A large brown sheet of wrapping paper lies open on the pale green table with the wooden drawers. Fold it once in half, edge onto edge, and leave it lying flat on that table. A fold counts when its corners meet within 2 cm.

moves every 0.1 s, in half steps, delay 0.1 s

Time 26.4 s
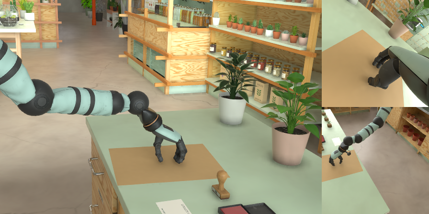C518 R508645557501600500597499525038t515522624i523575625m505575625r487576622l466576610e415583502

R433508476500498500500t500496500
R433508476500496500500
R433508474t499495501
R433506476t499495501
R435506476498496500500t499494501
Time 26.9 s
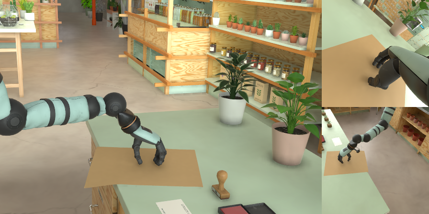C518 R492645552502600501596498527039t515521624i523575625m505575625r487576622l466576610e402591494

R435508476
R433508474500496502500
R433508474t500495501
R435508474
R437508478498498500500
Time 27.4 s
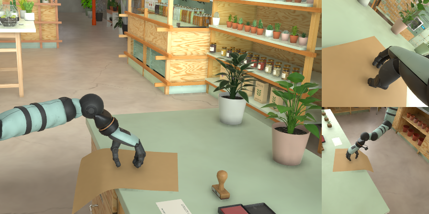C518 R475645546501600501595498530041t515519624i523575625m505575625r487576622l466576610e389597485

R443508479498496500500
R454508483
R464506487t500501500
R480506491t500503499
hold
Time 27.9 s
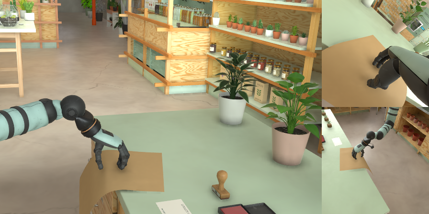C518 R464645542502600501595498531045t515516625i523576625m505576625r487576622l466576610e380599477

R496506498
Rt500501500i500499500
hold
hold
Ri500498500
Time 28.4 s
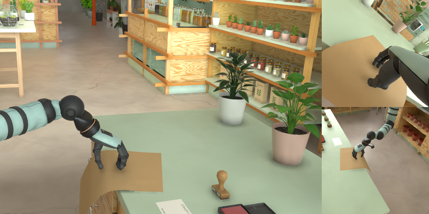C518 R463645542502600501595498531042t515519624i523576625m505575625r487576622l466576610e380599477

Rm500499501
hold
hold
hold
hold
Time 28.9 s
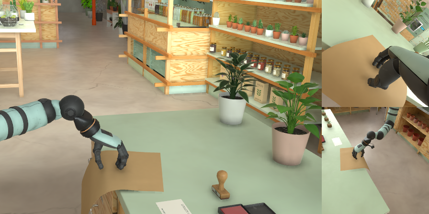C518 R463645542502600500595498532041t515519624i523574625m505575625r487576622l466576610e380599477

hold
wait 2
Ri500501500
R500506498
R512506502
R526506507500500504500m500501500
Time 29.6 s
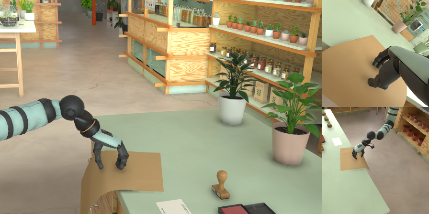C518 R464645542502600500595498532041t515519624i523574625m505574625r487576622l466576610e380599477

R536506511m500503501
R536506509500498504500m500504501
R528506509500492502500i500503501m500504501
R524506505498488500500m500505501
R520508505500484500500t501505500
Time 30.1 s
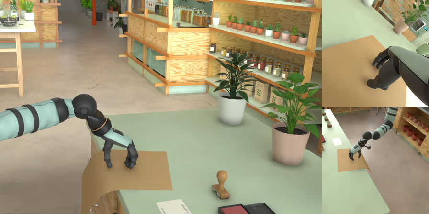C518 R472645545500600500594500534045t515514625i523574625m505574625r487576622l466576610e386598481

R516508504500480500500t500505500i500501500
R514508500500480500500t500506500
R512508502500480500500
R512508502500480500500t500506499
R510508500502482500500i500499499m500500501
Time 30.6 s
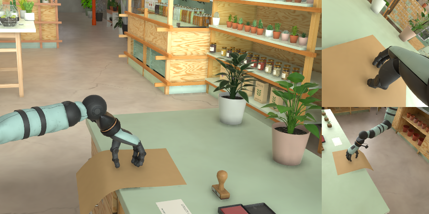C518 R477645547500600500587500550045t515517625i523576626m505577625r487576622l466576610e389598481

R506508498502486500500t500506499m500499500
R502508498500492500500i500499500
hold
hold
hold
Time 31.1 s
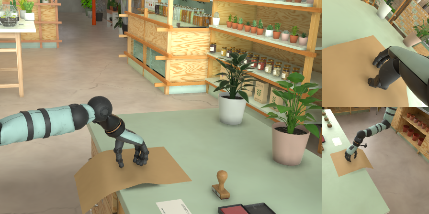C518 R479645547501600500581499559042t515519624i523576625m505576625r487576622l466576610e391597480

Rm500499500
Rt500503500m500498500
Ri500498500
hold
hold
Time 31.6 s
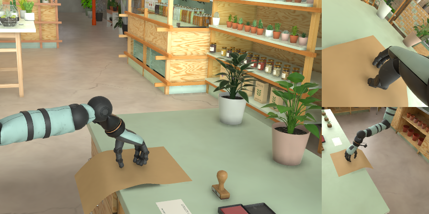C518 R479645547501600500581499559042t515519624i523575625m505576625r487576622l466576610e391597480

R498496496
R498486496m500498500
R500478496500510500500t500499500m500499500
R498478496500522500500t500498500i500501500m500501500
R496486496500528500500t500497500m500501500
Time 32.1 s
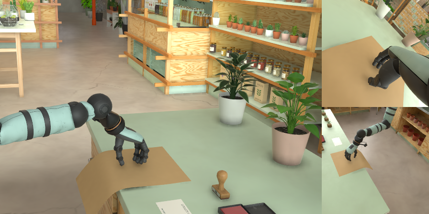C518 R479642547500600500584499554038t515521624i523574625m505574625r487576622l466576610e390597481

R496496492500530500500
R496502492498528500500t500499500
R496508494498522500500
R500506498498514500500
hold
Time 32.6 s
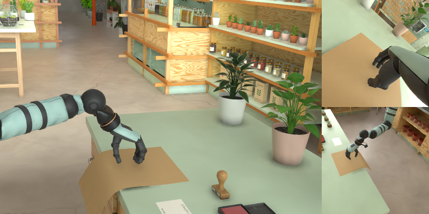C518 R477642545500600500595500532041t515519624i523575625m505575625r487576622l466576610e390597485

R502500502500500500500
hold
hold
hold
hold
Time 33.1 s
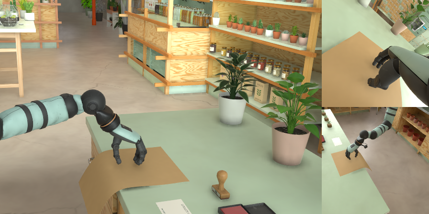C518 R478642545500600500595500531041t515519624i523575625m505575625r487576622l466576610e390597485

hold
R492508496
R486518494500498500500
R488522496
R494518500
R498510500
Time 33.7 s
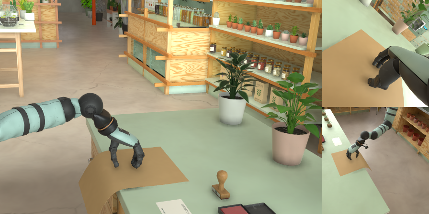C518 R476645544500600500595500532041t515519624i523575625m505575625r487576622l466576610e388597483

hold
R492508496
R486506494m500501500
R474506491
R464506487
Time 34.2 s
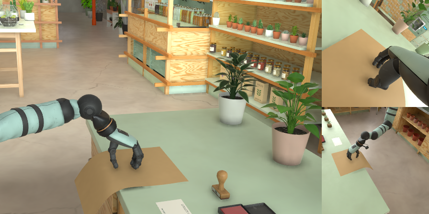C518 R475645544500600500595500532041t515519624i523575625m505575625r487576622l466576610e387598482

R460506485
R460506485t501499501
R464506489500502500500t500499500
R472506491
R484506494498500500500m500499501
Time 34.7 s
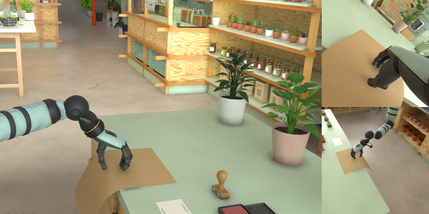C518 R466645541501600501595499532043t515518625i523576625m505576625r487576622l466576610e381599477

Ri500498500
hold
hold
Ri500501500
Ri500501500
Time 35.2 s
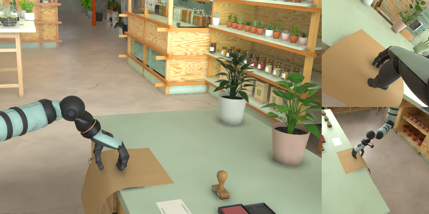C518 R464645540502600500595498532042t515518624i523574625m505575625r487576622l466576610e380599476

hold
hold
hold
hold
hold
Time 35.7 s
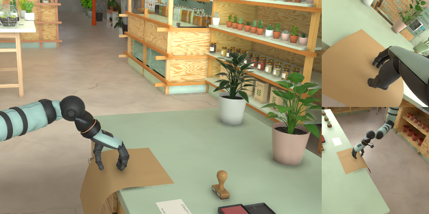C518 R464645540502600500595498532042t515518624i523575625m505575625r487576622l466576610e380599476

hold
R494510496504500490500l500501500
R490512496509500478500
R488514494509500474500
R492514498509500474500m500501500
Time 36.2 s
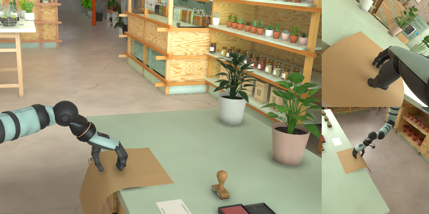C518 R464646540514599504594486531042t515518624i523575625m505575625r487576622l466576610e376600472

R492514498509500472500
R494514498511500472500t500501500m500500501r500499500l500499500
R496514498511500472500t500505500i500497500m500499500r500496500l501496500
R498514498511500472500t501510499i500495499m500497500r501494500l501494500
R498514498509498472500t501516497i499491498m500495499l501495500
